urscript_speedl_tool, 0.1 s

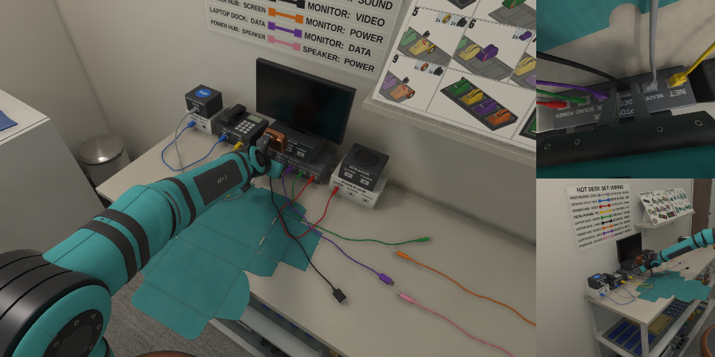R 47 697 711, 41 64 65, -84 0 54, 19. Camera 1555, 2 73 68, 100 -3 0

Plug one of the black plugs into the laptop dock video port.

speedl(in_tool([-0.019, -0.002, 0.019, 0.00, 0.00, 0.00]), a=5)
rq_move(255)
